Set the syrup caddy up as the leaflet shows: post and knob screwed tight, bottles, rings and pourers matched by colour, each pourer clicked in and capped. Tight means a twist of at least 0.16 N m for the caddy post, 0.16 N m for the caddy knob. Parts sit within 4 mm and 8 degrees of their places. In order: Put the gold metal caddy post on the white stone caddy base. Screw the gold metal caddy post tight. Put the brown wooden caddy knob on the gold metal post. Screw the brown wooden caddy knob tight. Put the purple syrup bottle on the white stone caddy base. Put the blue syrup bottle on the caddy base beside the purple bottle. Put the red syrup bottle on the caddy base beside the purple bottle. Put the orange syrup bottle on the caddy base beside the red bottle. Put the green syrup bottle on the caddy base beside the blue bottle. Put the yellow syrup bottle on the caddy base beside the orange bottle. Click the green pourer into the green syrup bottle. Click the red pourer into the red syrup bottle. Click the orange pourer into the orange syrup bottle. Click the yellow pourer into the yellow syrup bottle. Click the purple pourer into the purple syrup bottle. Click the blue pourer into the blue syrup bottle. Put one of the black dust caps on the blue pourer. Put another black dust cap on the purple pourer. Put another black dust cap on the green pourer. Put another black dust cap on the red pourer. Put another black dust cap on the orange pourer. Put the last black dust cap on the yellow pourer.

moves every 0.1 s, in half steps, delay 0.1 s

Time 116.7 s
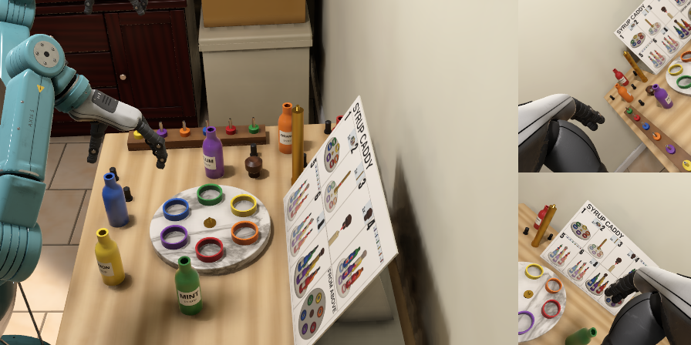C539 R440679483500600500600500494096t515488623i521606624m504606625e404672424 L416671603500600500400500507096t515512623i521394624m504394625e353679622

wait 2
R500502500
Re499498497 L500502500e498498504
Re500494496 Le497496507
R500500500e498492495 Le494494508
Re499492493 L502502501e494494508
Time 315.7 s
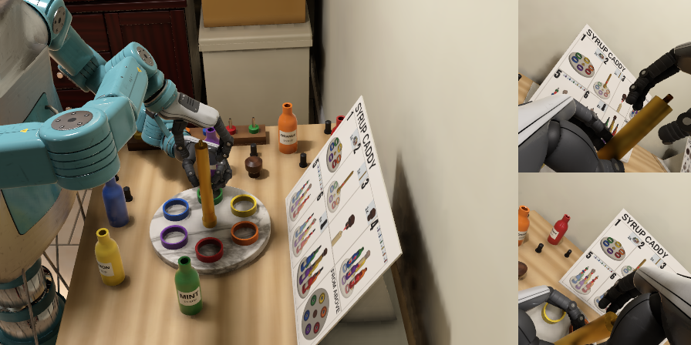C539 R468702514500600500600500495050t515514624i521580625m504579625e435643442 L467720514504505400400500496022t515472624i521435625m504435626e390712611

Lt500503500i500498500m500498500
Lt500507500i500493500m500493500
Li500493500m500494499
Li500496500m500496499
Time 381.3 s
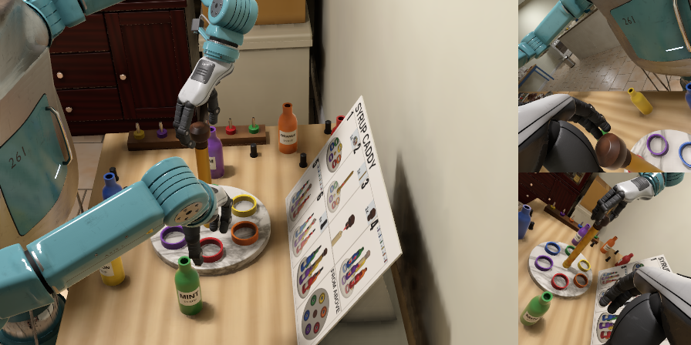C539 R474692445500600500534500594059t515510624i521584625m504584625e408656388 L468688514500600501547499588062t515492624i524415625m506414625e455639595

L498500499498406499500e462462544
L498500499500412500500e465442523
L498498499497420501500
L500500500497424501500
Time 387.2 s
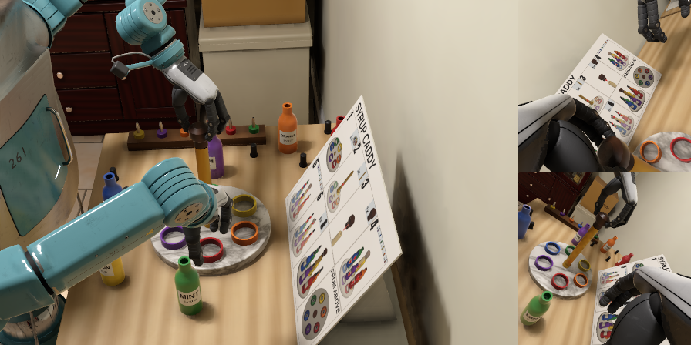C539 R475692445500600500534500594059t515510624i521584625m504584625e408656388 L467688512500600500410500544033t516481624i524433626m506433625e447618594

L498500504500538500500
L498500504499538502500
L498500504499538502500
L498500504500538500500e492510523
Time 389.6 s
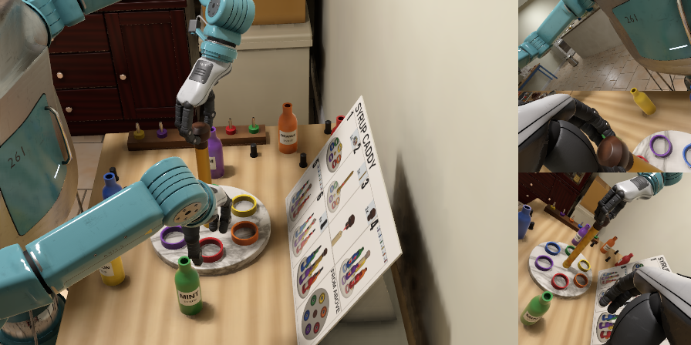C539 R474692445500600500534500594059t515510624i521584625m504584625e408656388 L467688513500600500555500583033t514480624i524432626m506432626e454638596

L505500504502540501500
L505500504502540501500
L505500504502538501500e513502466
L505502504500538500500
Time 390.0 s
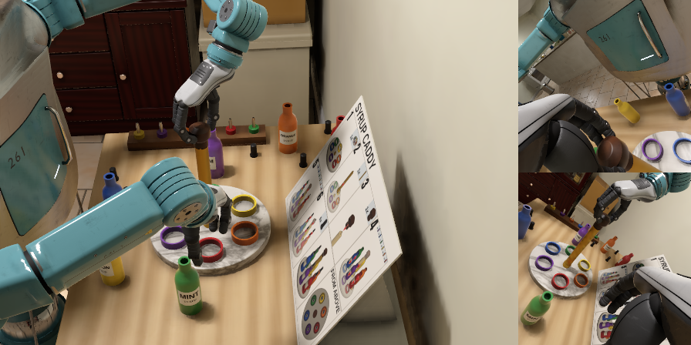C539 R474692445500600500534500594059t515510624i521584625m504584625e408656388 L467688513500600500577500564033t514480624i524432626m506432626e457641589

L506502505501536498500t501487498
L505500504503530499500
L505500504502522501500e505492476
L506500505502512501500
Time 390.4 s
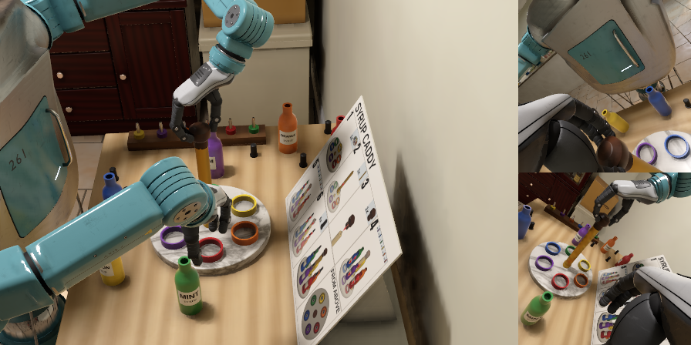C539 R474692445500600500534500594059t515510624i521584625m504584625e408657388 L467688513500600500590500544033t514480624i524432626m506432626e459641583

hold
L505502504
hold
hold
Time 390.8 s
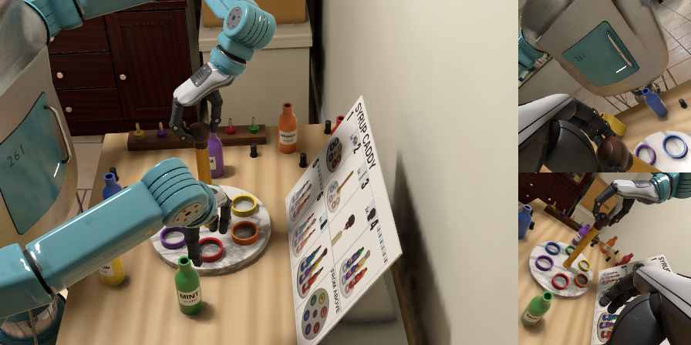C539 R474692445500600500534500594059t515510624i521584625m504584625e407656388 L467688513500600500592500540033t514480624i524432626m506432626e460640581

Lt501493499i499506499m500506499
Lt500499500i500500501m500501500
Lt500501500i500499500m500499500
Lt500502500i500499500m500499500
Lt500503500i500499499m500499499
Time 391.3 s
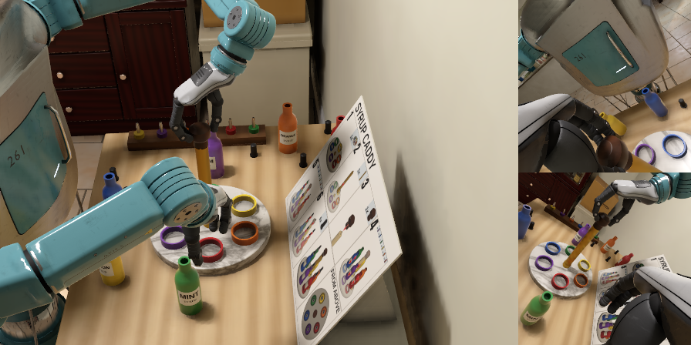C539 R474692445500600500534500594059t515510624i521584625m504584625e407655388 L468688513500600500591500540036t514480624i524429626m506429626e460640581

Lt500504500i500498499m500499499
Lt501508500i499490499m500491499
L502500501t501512500i499483499m500484499
Lt501508500i499487500m500485499
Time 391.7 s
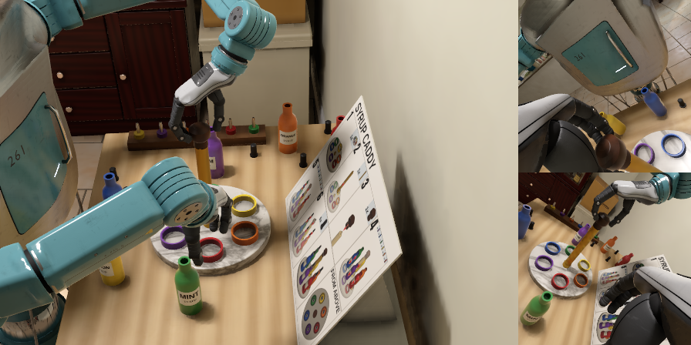C539 R474692445500600500534500594059t515510624i521584625m504584625e407655388 L468689514500600501591500541048t514486624i524423625m506423626e460640582

Lt501504500i500494500m500493500
Li500501500m501500500
Lm500502500
Lm500502500
hold
L502500501500490500500
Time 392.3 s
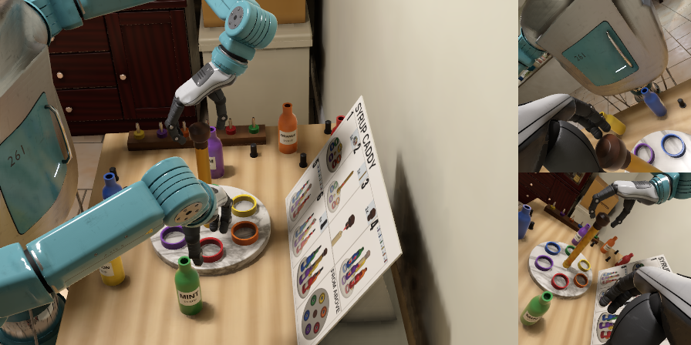C539 R474692445500600500534500594059t515510624i521584625m504584625e407655388 L468689514500600501591500541063t515492624i524415625m506414625e460640581

L502500501500472500500
L499500502500446500500
L499500502500422500500
L499498502500408500500e467482577
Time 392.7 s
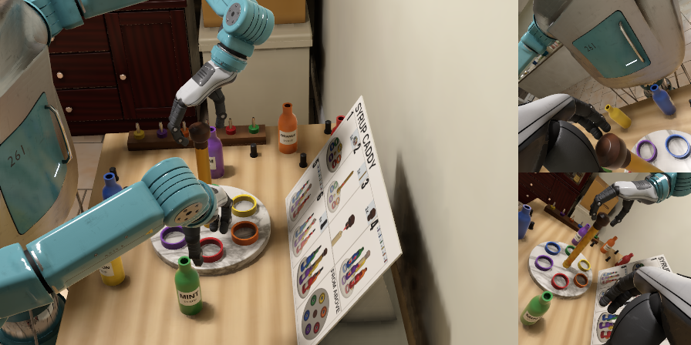C539 R474692445500600500534500594059t515510624i521584625m504584625e407656388 L468689514500600501581499559063t515492624i524415625m506415625e458640587

L500498500498404499500
L500498500498404499500
L500498500498406499500e460462548
L500500500498412499500e462446529
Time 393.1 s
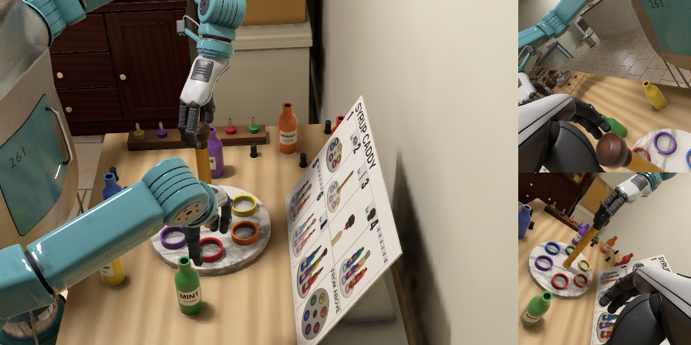C539 R474692445500600500534500594059t515510624i521584625m504584625e408656388 L468689514500600501525499597063t515492624i524415625m506415625e451636601

L498498499497418501500
L500500500499424502500e475442497
L500500500499424502500e491464491
L498500499500424500500e509500491
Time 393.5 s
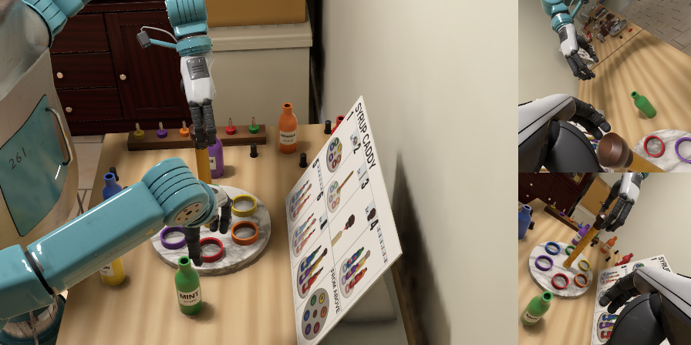C539 R474692445500600500534500594059t515510624i521584625m504584625e408656388 L467689514500600501465499594063t515492624i524415625m506415625e444625605

L500500500500418500500e519508478
L503500499500410500500
L503498497498406499500
L501498498499404497500e523460412
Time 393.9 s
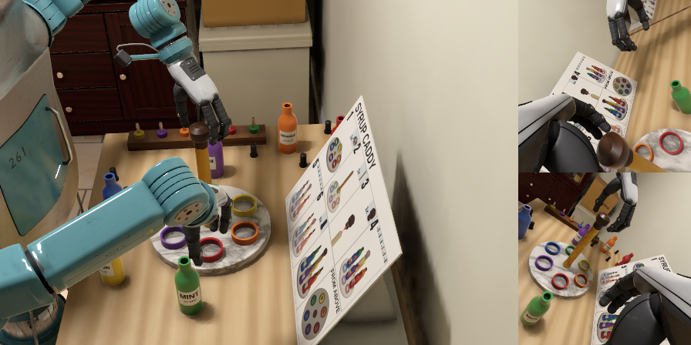C539 R475692445500600500534500594059t515510624i521584625m504584625e408656388 L467689513499600500419499558063t515492624i524415625m506415625e447623599

L500500500500402500500
L502500501502402501500
L500500500502402501500e512474398
L498500499502402501500e500470399
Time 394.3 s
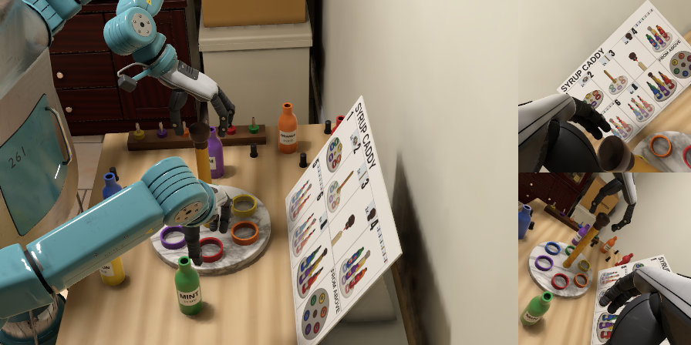C539 R474692445500600500534500594059t515510624i521584625m504584625e408656388 L467688513499600499400499492063t515492624i524415625m506415625e451617581

L498500499502410501500
L498500499501428498500
L500500500500452500500t500495500i500505500m500504500
L500500500500476500500m500505500
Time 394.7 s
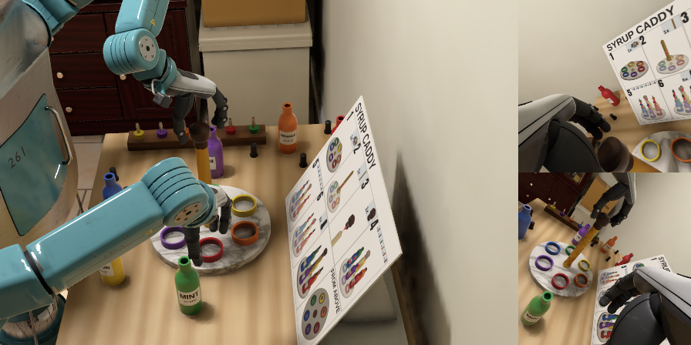C539 R474692445500600500534500594059t515510624i521584625m504584625e408656388 L468688512500600499425500434063t515492624i524415625m506415625e452613564

L499500502t500495500i500505500m500505500
Lt500498500i500501500m500501500
Lt500494500i500503500m500503500
Lt500497500
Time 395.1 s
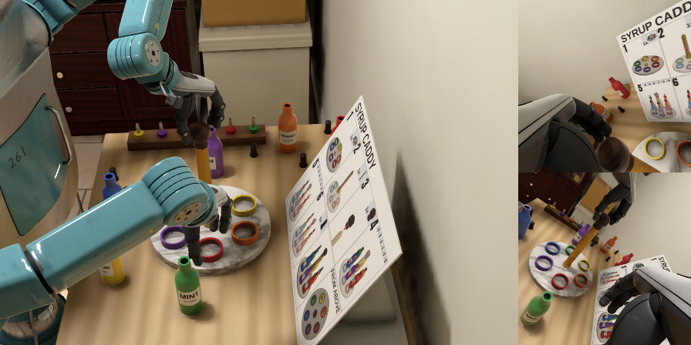C539 R474692445500600500534500594059t515510624i521584625m504584625e408656388 L468688513500600499432500426053t516487624i524420625m506419625e452614562

Lt500496500i500505500m500505500
Lt500496500i500505500m500505500
Li500505500m500505500
Lt499501500i500504500m500505500
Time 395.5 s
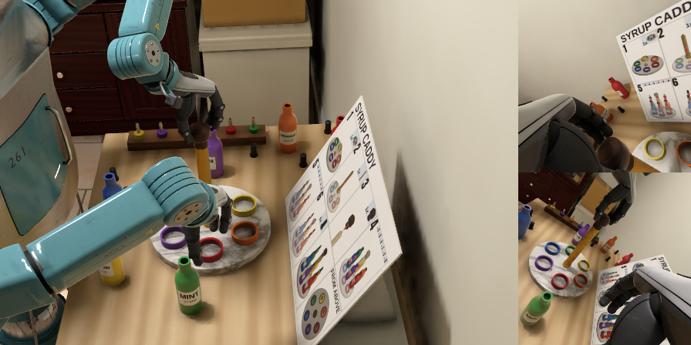C539 R474692445500600500534500594059t515510624i521584625m504584625e408656388 L468688513500600499432500426044t516483624i524424625m506424625e452614562

Li500504500m500505500
Li500504500m500505500
Li500504500m500505500
Li500504500m500505500
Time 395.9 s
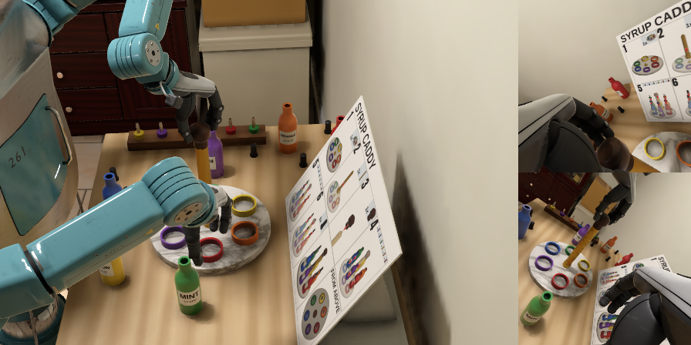C539 R474692445500600500534500594059t515510624i521584625m504584625e408656388 L468688513500600499432500426039t515484625i524430625m506430625e452614562

Li500504500m500505500
Li500505500m501500500
L500500500500506500500t501493500i500502500m500502499
L499500497500514500500t501486498i499504499m500505498
L499500497500526500500t501486498
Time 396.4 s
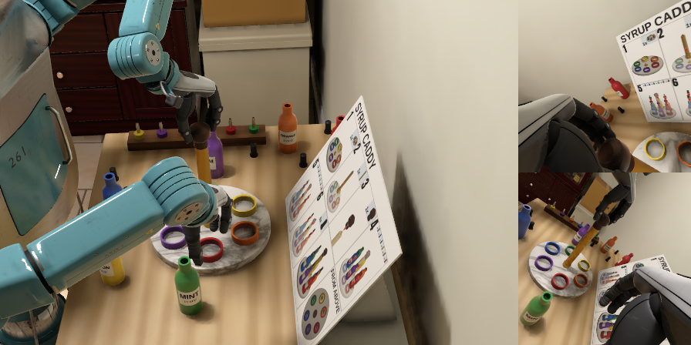C539 R474692445500600500534500594059t515510624i521584625m504584625e408656388 L468688513500600499431500427036t515484625i524433626m507433625e452614562

L500500500500534500500t500489498i499505498e496492522
L500500500500538500500m500506498
L500500500500538500500
L500500500500538500500
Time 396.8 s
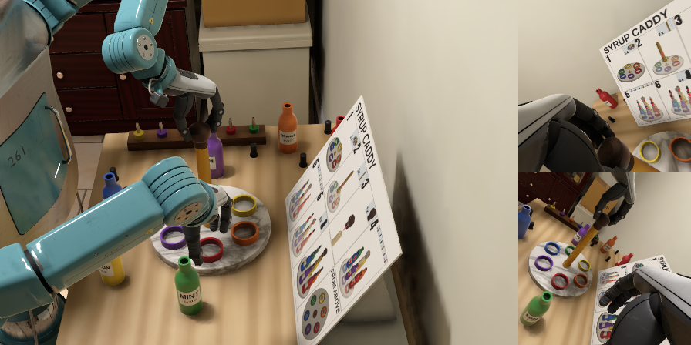C539 R474692445500600500534500594059t515510624i521584625m504584625e407656388 L468688513500600499417500445034t516482624i524432625m506433625e451613566

L500500500500538500500
L500500500500538500500
L499500502500538500500
L499500502500538500500
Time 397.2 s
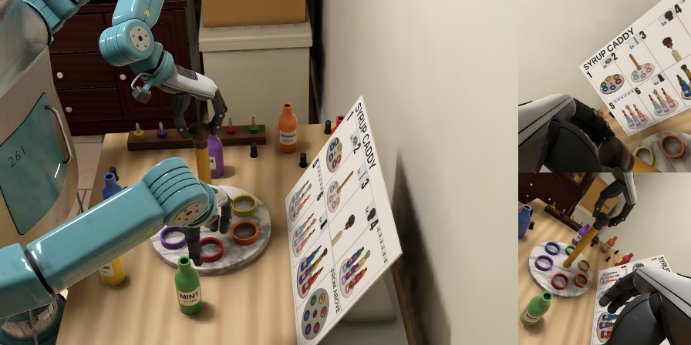C539 R474692445500600500534500594059t515510624i521584625m504584625e407656388 L468688513500600500405500470034t516482624i524432625m506433625e451613573

L500498500499538502500
L500498500499526502500t499488498i499507499m500507498
Lt499486497i499508498m500507497
L500500500500502500500m499508497
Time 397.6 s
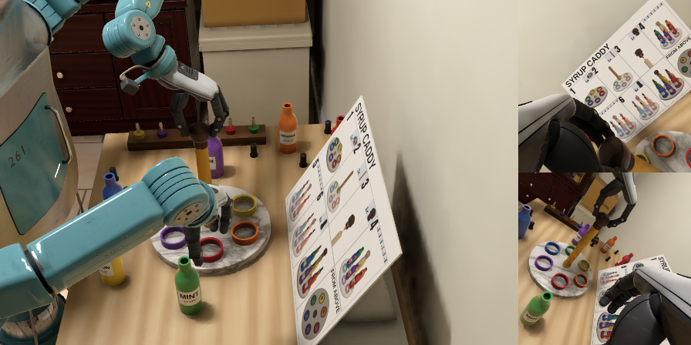C539 R474692445500600500534500594059t515510624i521584625m504584625e407656388 L467688513499600500400499495034t516482624i524432625m507434625e451615581

Le496494500
hold
Lt499487498i499507498m500506498
Lt498490499i499505499m501504499
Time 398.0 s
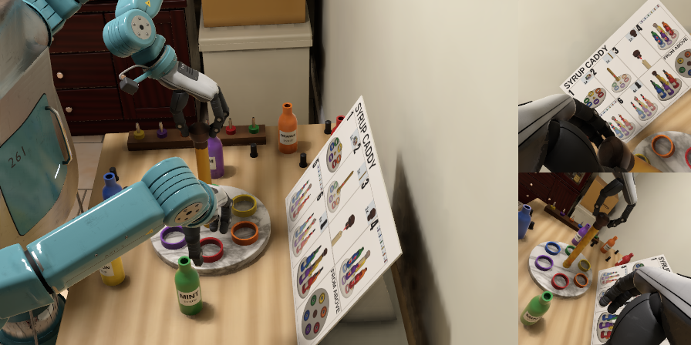C539 R474692445500600500534500594059t515510624i521584625m504584625e408656388 L468688513499600499400499496033t516481624i524433625m506434625e450615581

L497498501500506500500
L499500502500520500500m500505498
L499500502500534500500t499488498i499507498m500507497
L499500502500538500500t499487497i499508498
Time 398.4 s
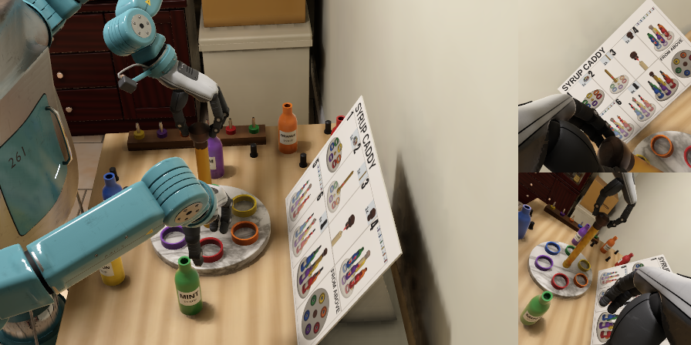C539 R474692445500600500534500594059t515510624i521584625m504584625e408656388 L467688513499600500400499502034t515481624i524432625m507433625e450615583

L499500502500540500500t499486497m500507497
L499500502500540500500
L499500502500540500500e489512539
L497500501500538500500
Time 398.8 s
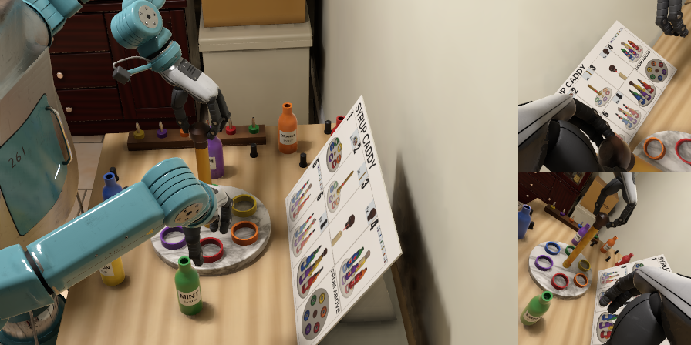C539 R474692445500600500534500594059t515510624i521584625m504584625e408656388 L467688513500600500404500530033t515481624i524432625m507434625e449619591

L497500501500538500500
L499500502500540500500
L499500502500540500500
L499500502500540500500
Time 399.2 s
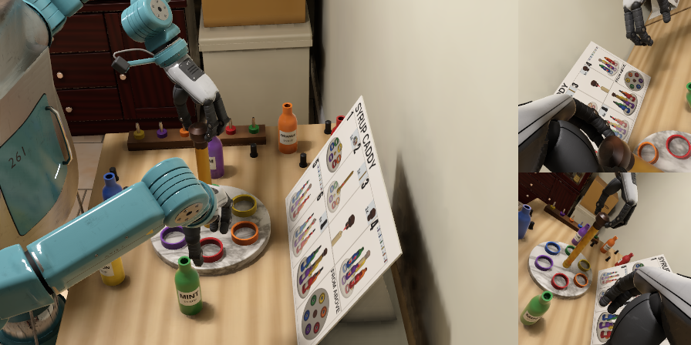C539 R475692445500600500534500594059t515510624i521584625m504584625e408656388 L467688513500600500416500555033t515481624i524432625m507433625e447622598

L499500502499540502500
L498500504499538502500e490510522
L498500504500538500500
L498500504500540500500
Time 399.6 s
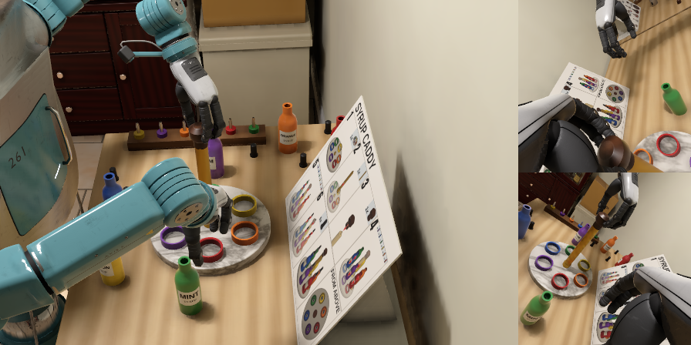C539 R474692445500600500534500594059t515510624i521584625m504584625e408656388 L467688513499600500435500576033t515480624i524432625m507433625e445625603

L498500504500540500500
L499500502500538500500
L501500503500538500500t499488498i499510497m499509497
L500500504500540500500
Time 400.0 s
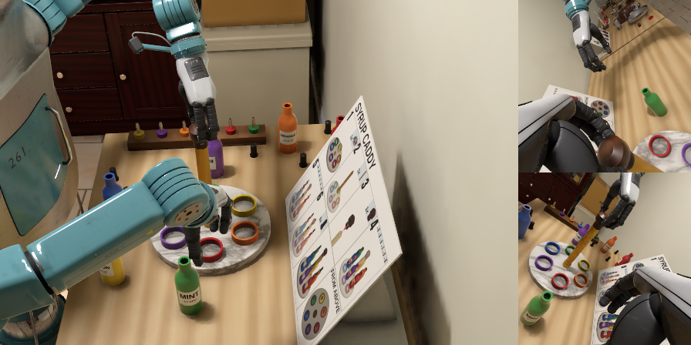C539 R474692445500600500534500594059t515510624i521584625m504584625e408656388 L467688513500600500459500591033t515480624i524431626m507433625e445628605

L500498504502540501500
L500498504502540501500
L500498504500540500500
L500500504500540500500e510514492
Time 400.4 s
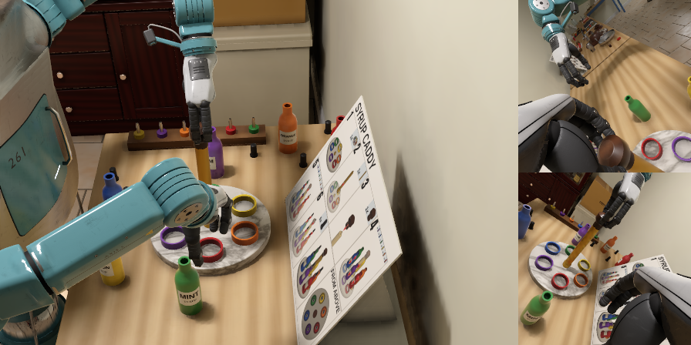C539 R474692444500600500534500594059t515510624i521584625m504584625e408656388 L467688513500600501487499599032t515479624i524431625m506433625e447632605

L500500504500538500500
L502500505500538500500
L502500505500540500500
L502498505502540501500
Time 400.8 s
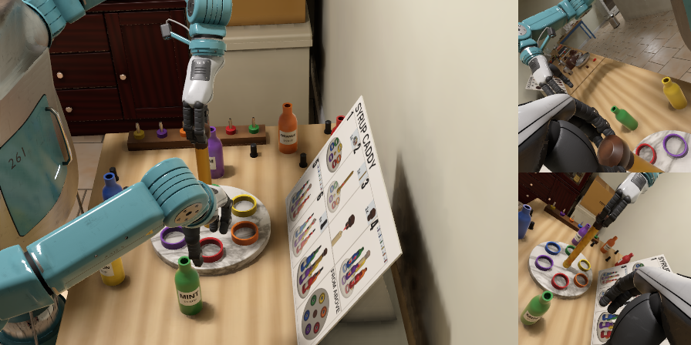C539 R474692444500600500534500594059t515510624i521584625m504584625e408656388 L467688513500600500514500599032t515479624i525431625m506433625e449636603

L502498505502540501500
L502500505500538500500
L502500505500538500500e516506474
L502500505500540500500
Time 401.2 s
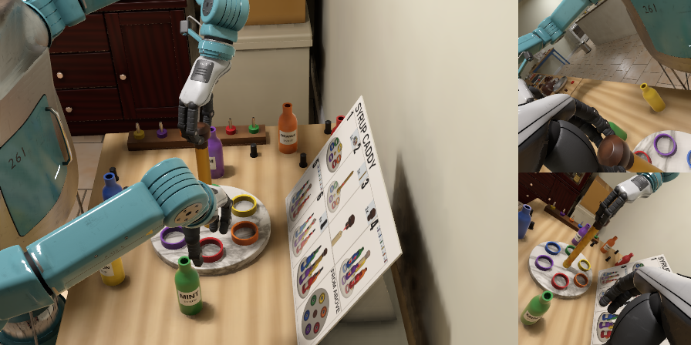C539 R474692444500600500534500594059t515510624i521584625m504584625e408656388 L468688513500600500542500591032t515479624i525430625m506432625e453639598

L502500505502540501500
L502500505503540499500
L502498505501538498500
L504500506500538500500e512502468
